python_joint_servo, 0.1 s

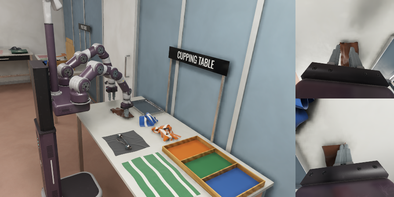R joints -23 57 41 44 0 37 -78, 503 3 39, 0 0 -100, -98 -21 0, 2. L joints 7 55 1 103 -1 21 -97, 470 242 112, 0 0 -100, 100 -1 0, 30. Torso joints 804. Base. Camera -324 -1560 885, 52 78 -36, 84 -53 6
right.servo_j([-0.410, 0.999, 0.716, 0.765, 0.000, 0.653, -1.368])
right.gripper.move(0.002)
left.servo_j([0.125, 0.964, 0.018, 1.791, -0.016, 0.368, -1.689])
left.gripper.move(0.030)
torso.move(0.804)
base.move(0.000, 0.000, 0.000)

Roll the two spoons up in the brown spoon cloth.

right.servo_j([-0.407, 0.890, 0.809, 0.866, 0.004, 0.579, -1.348])
right.gripper.move(0.000)
left.servo_j([0.124, 0.964, 0.018, 1.791, -0.017, 0.367, -1.687])
